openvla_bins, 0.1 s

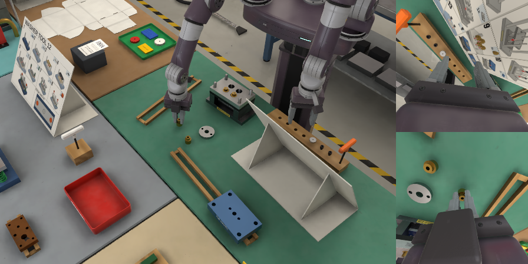R -73 -50 1510, 0 67 74, -98 -16 14, 15. L 344 -42 1312, 0 67 74, -100 -7 6, 60. Base. Camera 1974, 0 -67 -74

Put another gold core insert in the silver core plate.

142 117 125 128 129 129 1 128 128 128 128 128 128 163 128 128 128
